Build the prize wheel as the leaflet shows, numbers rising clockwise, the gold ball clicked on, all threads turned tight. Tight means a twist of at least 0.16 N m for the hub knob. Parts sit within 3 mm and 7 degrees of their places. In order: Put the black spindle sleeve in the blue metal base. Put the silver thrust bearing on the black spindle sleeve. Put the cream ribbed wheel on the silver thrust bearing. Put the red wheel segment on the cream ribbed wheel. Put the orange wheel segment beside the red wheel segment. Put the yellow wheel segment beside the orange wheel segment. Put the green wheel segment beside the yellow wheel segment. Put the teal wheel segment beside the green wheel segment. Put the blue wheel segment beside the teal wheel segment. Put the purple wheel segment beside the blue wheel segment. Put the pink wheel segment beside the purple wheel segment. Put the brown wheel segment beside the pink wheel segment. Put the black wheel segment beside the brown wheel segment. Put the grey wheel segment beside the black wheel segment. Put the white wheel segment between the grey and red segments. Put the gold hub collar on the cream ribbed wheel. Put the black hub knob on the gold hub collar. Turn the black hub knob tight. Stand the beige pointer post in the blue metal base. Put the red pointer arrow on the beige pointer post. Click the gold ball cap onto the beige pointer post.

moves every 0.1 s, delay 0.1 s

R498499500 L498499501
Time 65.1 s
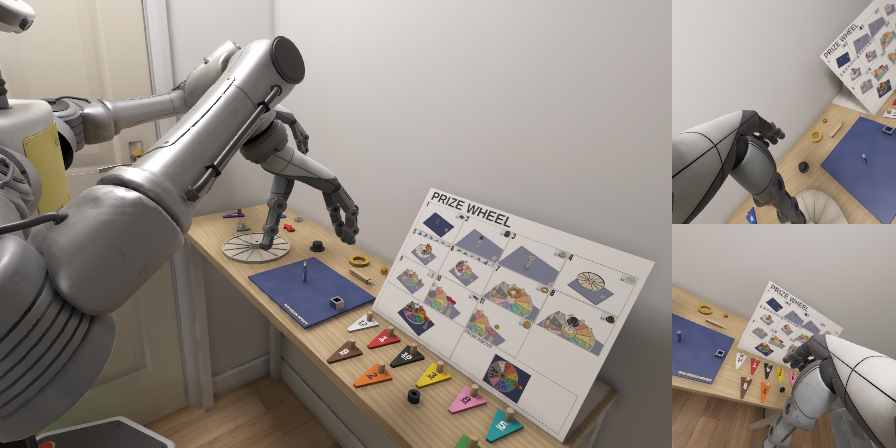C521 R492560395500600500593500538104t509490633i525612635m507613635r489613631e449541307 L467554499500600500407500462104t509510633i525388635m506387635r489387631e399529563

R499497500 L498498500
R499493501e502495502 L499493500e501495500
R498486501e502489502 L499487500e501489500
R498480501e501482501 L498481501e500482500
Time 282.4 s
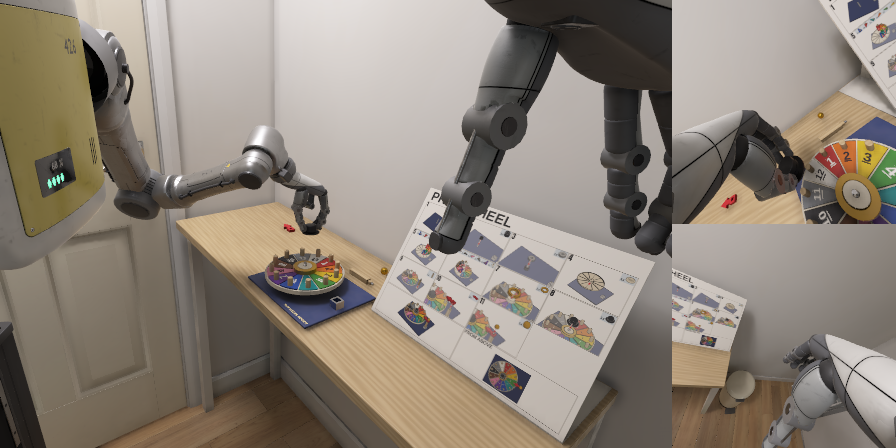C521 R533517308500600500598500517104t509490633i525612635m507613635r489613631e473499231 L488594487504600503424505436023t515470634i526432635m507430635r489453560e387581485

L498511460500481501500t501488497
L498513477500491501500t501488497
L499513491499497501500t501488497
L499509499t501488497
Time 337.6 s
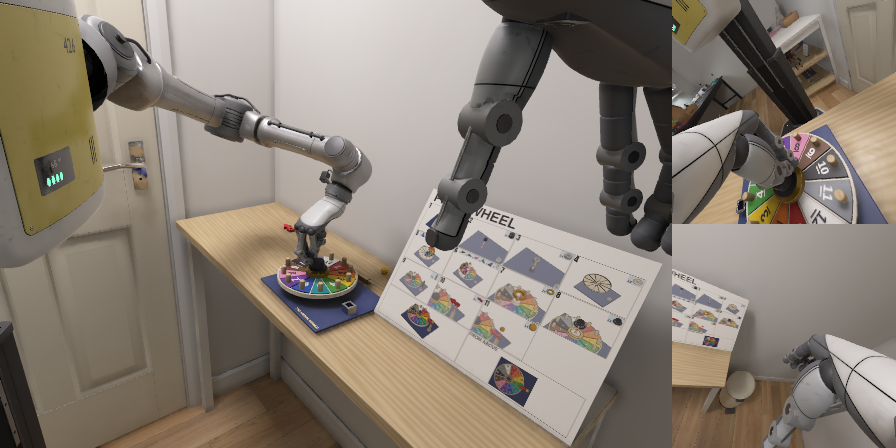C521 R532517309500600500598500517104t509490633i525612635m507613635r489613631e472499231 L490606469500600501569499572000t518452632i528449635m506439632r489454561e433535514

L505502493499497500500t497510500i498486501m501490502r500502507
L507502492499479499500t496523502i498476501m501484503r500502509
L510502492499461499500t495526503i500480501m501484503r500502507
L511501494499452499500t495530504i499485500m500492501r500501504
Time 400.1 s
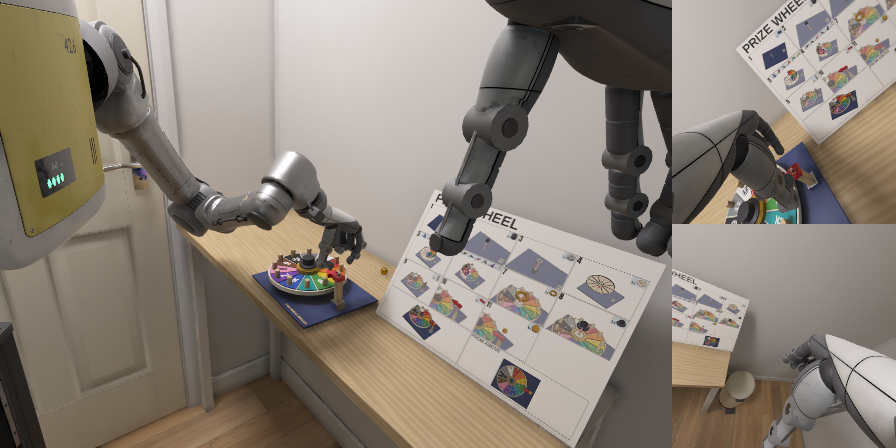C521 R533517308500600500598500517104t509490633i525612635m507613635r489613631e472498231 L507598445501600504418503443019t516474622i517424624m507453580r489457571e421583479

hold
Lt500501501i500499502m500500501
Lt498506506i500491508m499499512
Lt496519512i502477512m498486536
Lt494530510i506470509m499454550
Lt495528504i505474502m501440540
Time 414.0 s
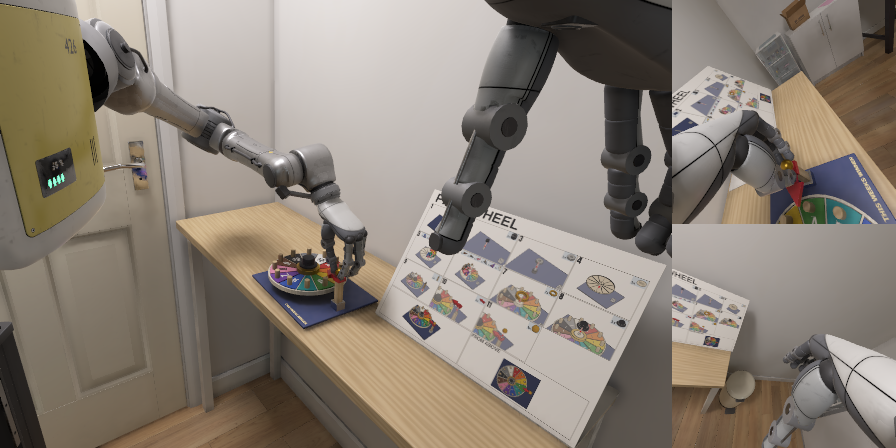C521 R533517308500600500598500517104t509490633i525612635m507613635r489613631e472499231 L507600445500600500425500566012t516463634i526436635m507434635r489456569e418543515

Lt501491498r500500497
L499498500t501491498r500500497
L499496500
L499495500t501490497r500499497
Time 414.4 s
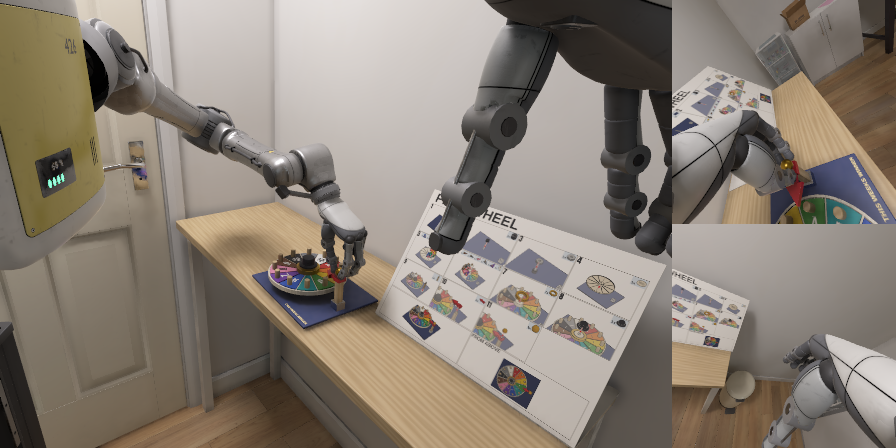C521 R533517308500600500598500517104t509490633i525612635m507613635r489613631e472499231 L507600445500600500425500566012t516464634i526436635m507434635r489456565e419543515

hold
hold
Lt501490497r500499498
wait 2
L499497500t501490497r500499498
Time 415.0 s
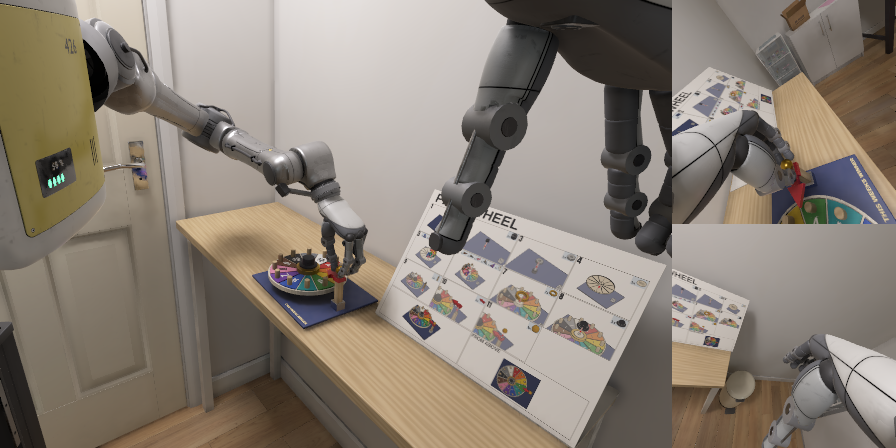C521 R533517308500600500598500517104t509490633i525612635m507613635r489613631e472499231 L507599445500600500425500566012t516463634i526436635m507434635r489455562e419542516

L499494500
L499492500
L499493500t501490497
L499495500t501490497
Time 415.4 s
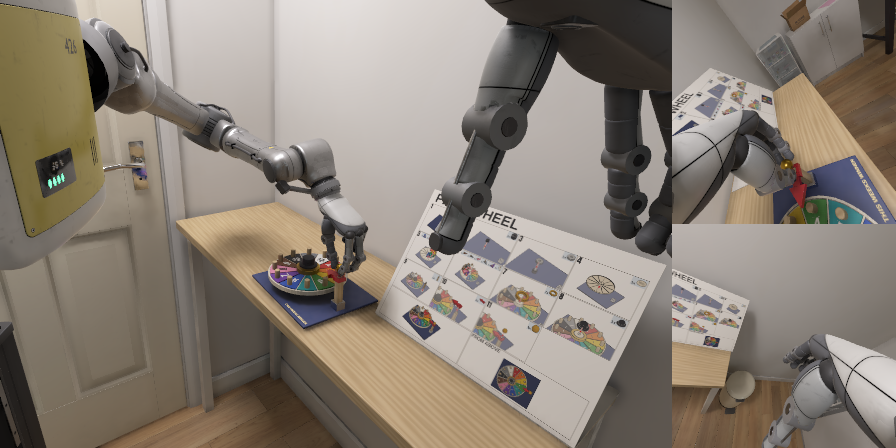C521 R533517308500600500598500517104t509490633i525612635m507613635r489613631e472499231 L507597445500600500425500566012t516463634i526436635m507434635r489454560e419541516

Lt501490497
Lt501490497
Lt501490497
Lt501490497
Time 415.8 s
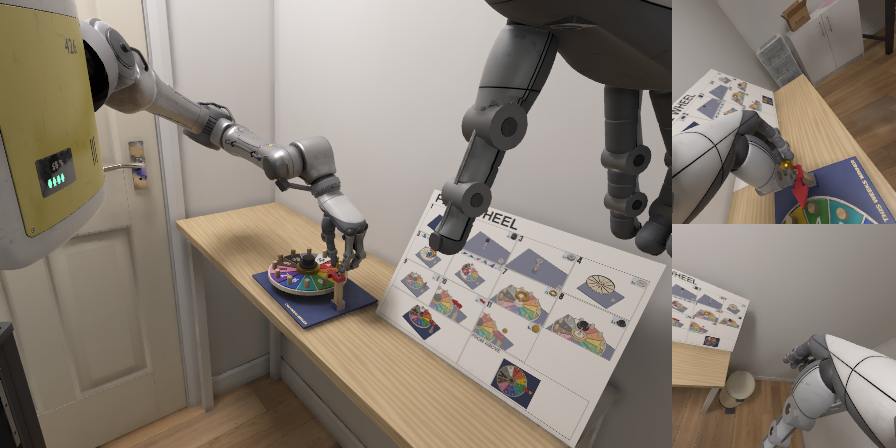C521 R533517308500600500598500517104t509490633i525612635m507613635r489613631e472499231 L507596445500600500425500566012t516463634i526436635m507434635r489454560e419541516

Lt501490497i499505499
Lt500490497
Lt500490497
L498500500t501488496i499506498m499506498
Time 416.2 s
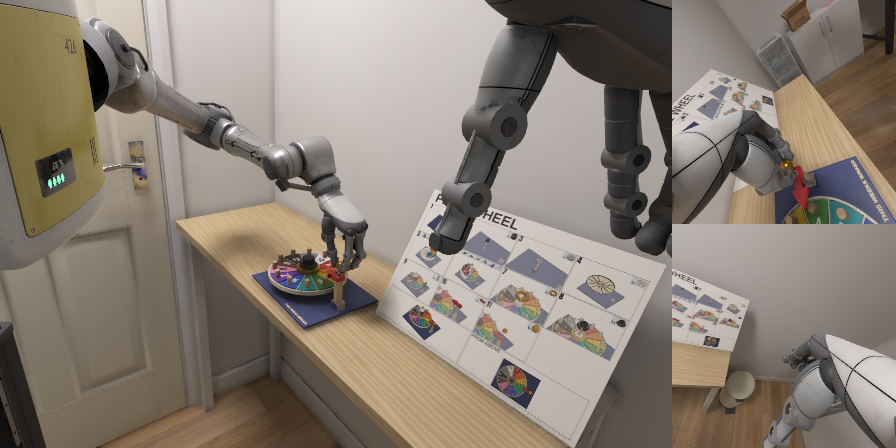C521 R533517308500600500598500517104t509490633i525612635m507613635r489613631e472499231 L507596445500600500425500566012t516463634i526436636m507434635r489454560e419541516

L497502501t501486496i499507498m499507498
L495504502t501486495
L496505501t501486495m500507497
L497504500t501486495i498508497
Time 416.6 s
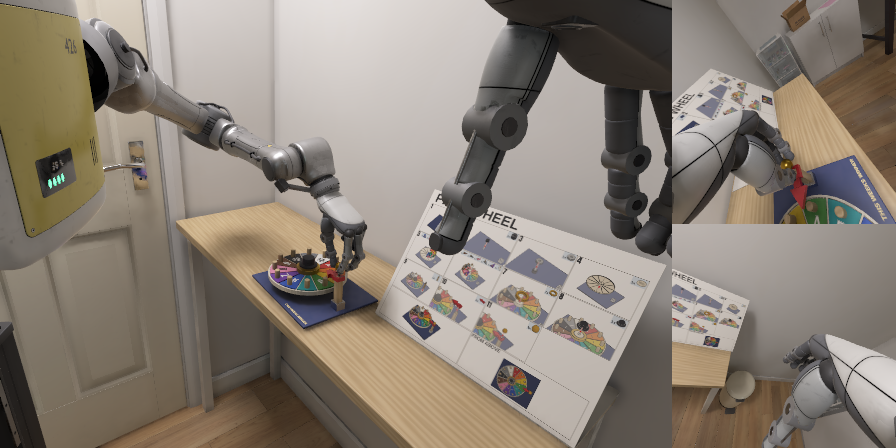C521 R533517308500600500598500517104t509490633i525612635m507613635r489613631e472499231 L506597446500600500425500566011t516463634i526436636m506435635r489454560e418541516

L499503500t501485495
L499503500t501485495
Lt501484495
Lt501484495
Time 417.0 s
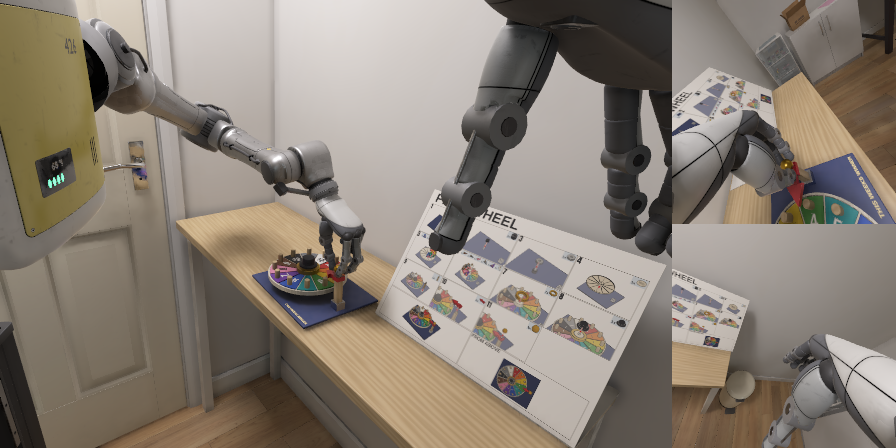C521 R533517308500600500598500517104t509490633i525612635m507613635r489613631e472499231 L506599446500600500425500566011t516463634i525436635m507435635r489454560e418542516

Lt501484495m500507497
Lt501484495
Lt501484495
Lt501484495
Lt501484495
Lt501484495
Lt500485495i499507498
L500501499t500486495m499506497
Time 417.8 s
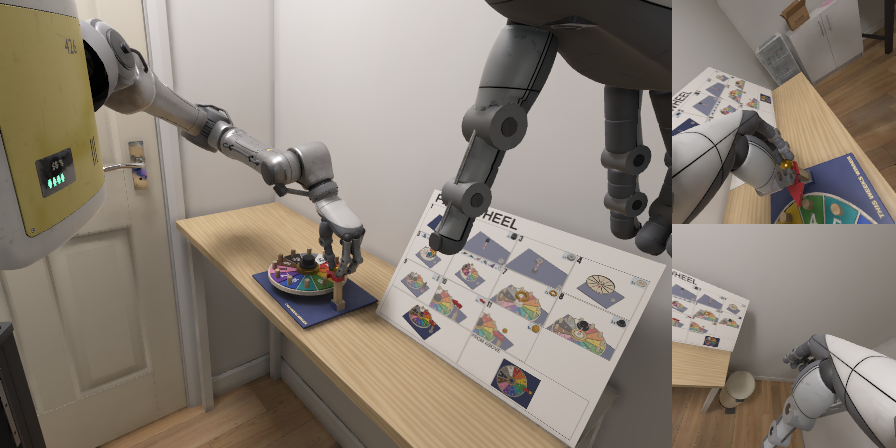C521 R533517308500600500598500517104t509490633i525612635m507613635r489613631e472499231 L506599446500600500425500566011t516463634i525436635m507435635r489454560e418542516

L500502498t500490497i499505498m499505498
L500502498t500497499i499502499m500502499
Lt500501500i499500500m501500500
Li500499500m501499500
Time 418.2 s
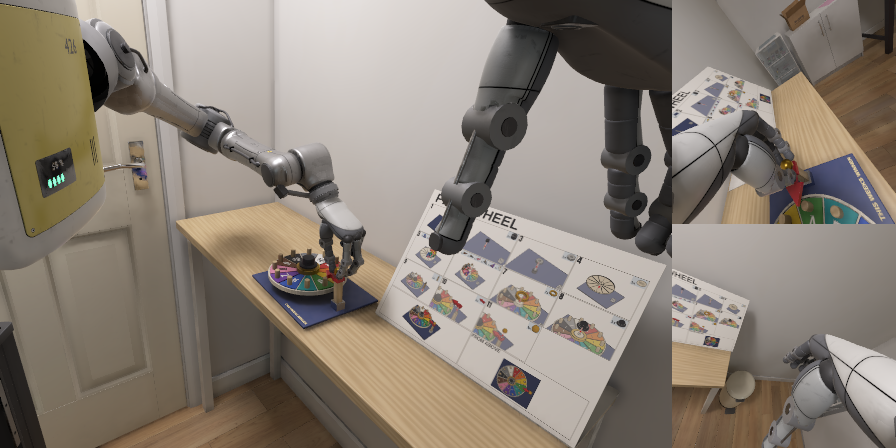C521 R533517308500600500598500517104t509490633i525612635m507613635r489613631e472499231 L506600445500600500425500566012t516464634i526436635m506435635r489454560e418543515

L499498500i500499500m500499500
L500493501t500501500i500499500m500499500
L502488500t500503500i500497500m500497500
L505486498t499505500i500494500m500494500r500501503
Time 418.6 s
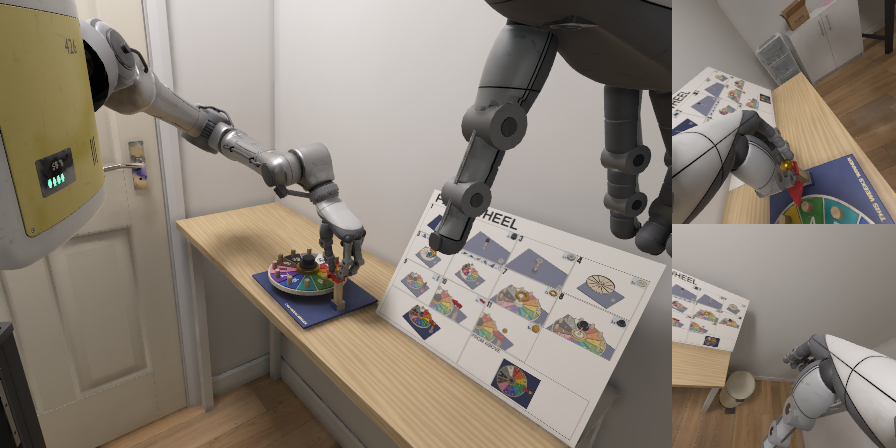C521 R533517308500600500598500517104t509490633i525612635m507613635r489613631e472499231 L506599445500600500425500566015t516465634i525434635m507433635r489454560e418543516

L507488494m500495500r500503506
L508492492i500497500m500498500r500503507
L508497492r500502507
L505503495r500500505
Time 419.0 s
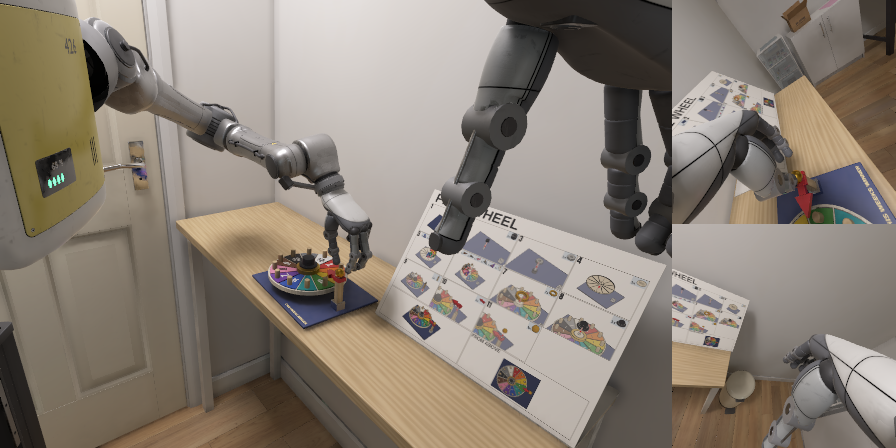C521 R533517308500600500598500517104t509490633i525612635m507613635r489613631e472499231 L509595443500600500425500566026t515470634i525429635m507428635r489457565e422542515

L501507498r500499504
L498508501
L497507501r500500501
L498508501
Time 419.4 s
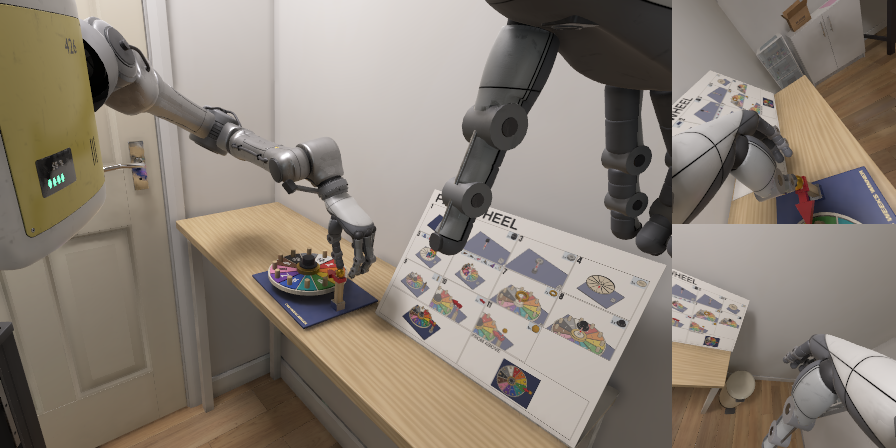C521 R532517308500600500598500517104t509490633i525612635m507613635r489613631e472498231 L511596442500600501425500566025t515470634i525429635m507428635r489456571e424543514

L499507501
hold
Lt500501501
hold
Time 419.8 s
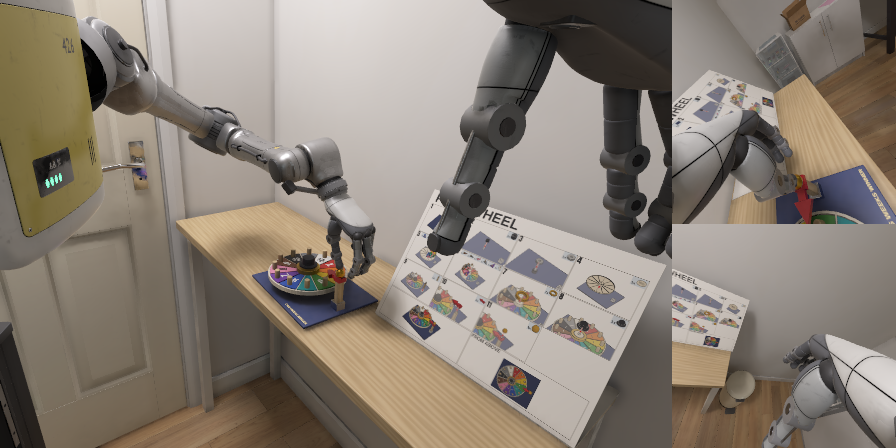C521 R532517308500600500598500517104t509490633i525612635m507613635r489613631e472499231 L510597442500600501425499566025t515470634i525429635m507428635r489457571e424544514

hold
hold
hold
L498509501
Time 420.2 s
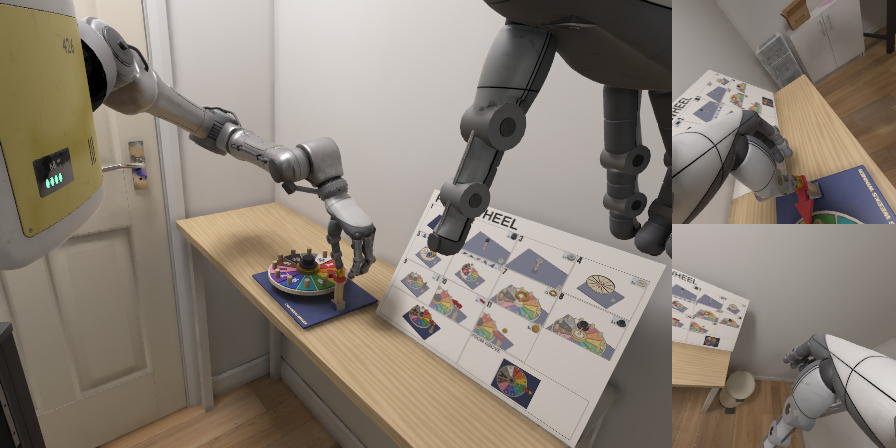C521 R532517308500600500598500517104t509490633i525612635m507613635r489613631e472499231 L510597442500600501425499566026t515471634i525429635m507428635r489457571e424543514

L498511501
L498513501t500499500
L498515501
L498516501t500498501
L498517501
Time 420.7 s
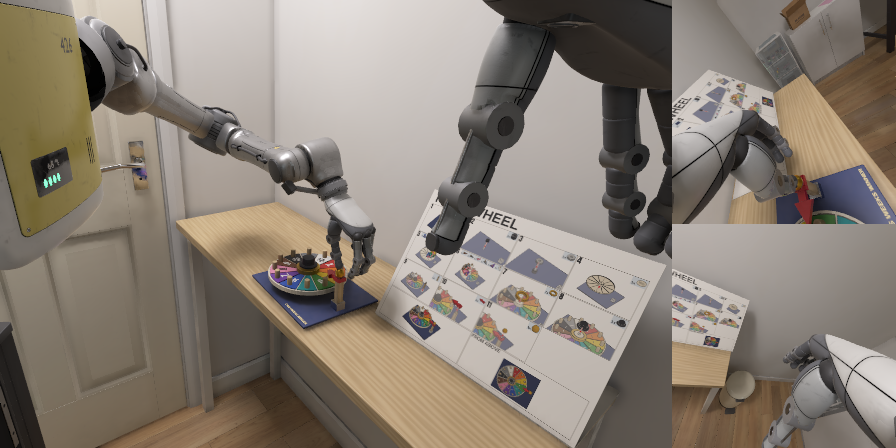C521 R532517308500600500598500517104t509490633i525612635m507613635r489613631e473499231 L510597442500600502425499566027t515471634i525429635m507428635r489457571e424544514

hold
hold
Lt500497500
hold
